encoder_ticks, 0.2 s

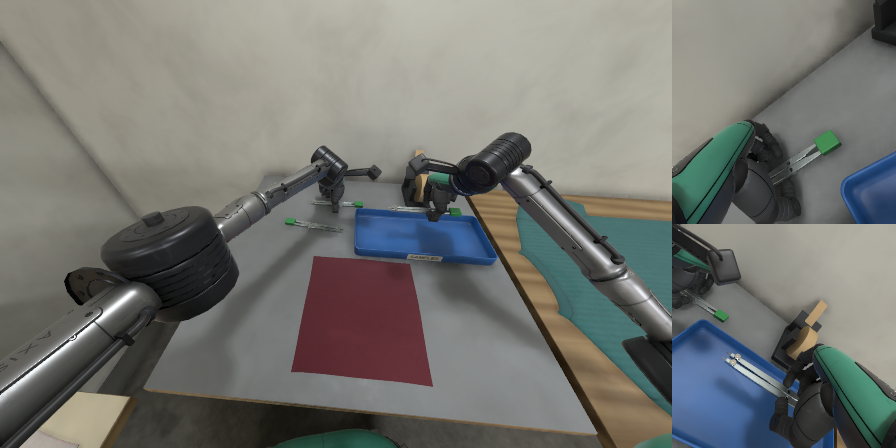R joints 42 52 -21 117 38 -90 44, 547 -286 86, 1 1 -100, 98 -21 1, 6, tips 18 32 106, 18 61 108, 6 45 63, -10 43 56, -22 42 51. L joints 88 -12 -80 28 51 -53 39, 708 -90 -4, 0 0 -100, -99 17 0, 17, tips 17 -24 106, 17 -70 108, 6 -44 74, -10 -40 66, -22 -39 60. Torso joints 183. Base. Camera 177 -11 431, 71 -11 -69, -12 -99 3
2528,2635,1809,3375,2479,1024,2545,6,18,32,106,18,61,108,6,45,63,-10,43,56,-22,42,51,3051,1907,1135,2364,2625,1442,2487,17,17,-24,106,17,-70,108,6,-44,74,-10,-40,66,-22,-39,60,183,0,0,2048

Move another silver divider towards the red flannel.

2528,2635,1809,3375,2479,1024,2545,0,18,36,104,19,53,104,6,45,62,-10,43,56,-21,41,51,3050,1911,1134,2372,2623,1440,2490,10,18,-29,106,18,-65,107,6,-44,74,-10,-40,65,-21,-40,60,182,0,0,2048
